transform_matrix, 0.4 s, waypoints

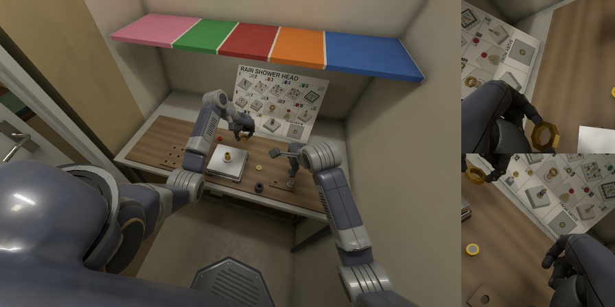R 521 -29 143, 0 -1 -100, 97 25 0, 32, tips 16 14 108, 16 79 109, 6 44 74, -10 40 66, -21 39 60. L 619 181 109, 0 0 -100, -67 75 0, 20, tips 15 -21 124, 15 -68 125, 6 -45 62, -11 -43 56, -22 -42 51. Camera 104 29 689, 56 24 -80, 39 -92 0
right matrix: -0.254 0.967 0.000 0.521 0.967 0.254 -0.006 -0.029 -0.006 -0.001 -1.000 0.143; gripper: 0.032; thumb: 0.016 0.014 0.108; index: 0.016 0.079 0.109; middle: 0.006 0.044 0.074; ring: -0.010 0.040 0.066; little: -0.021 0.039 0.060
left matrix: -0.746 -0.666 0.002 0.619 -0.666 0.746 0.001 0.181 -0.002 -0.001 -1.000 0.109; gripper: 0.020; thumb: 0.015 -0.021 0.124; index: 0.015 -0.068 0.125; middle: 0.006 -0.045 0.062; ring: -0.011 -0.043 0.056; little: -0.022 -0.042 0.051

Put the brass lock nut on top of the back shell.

right matrix: -0.254 0.967 0.001 0.521 0.967 0.254 -0.007 -0.029 -0.007 -0.001 -1.000 0.143; thumb: 0.015 0.014 0.108; index: 0.016 0.080 0.109; middle: 0.006 0.043 0.074; ring: -0.010 0.040 0.065
left matrix: -0.555 -0.832 0.000 0.553 -0.832 0.555 -0.003 0.207 0.003 -0.001 -1.000 0.123; gripper: 0.005; thumb: 0.016 -0.031 0.122; index: 0.016 -0.057 0.122; middle: 0.007 -0.045 0.063; little: -0.021 -0.042 0.051
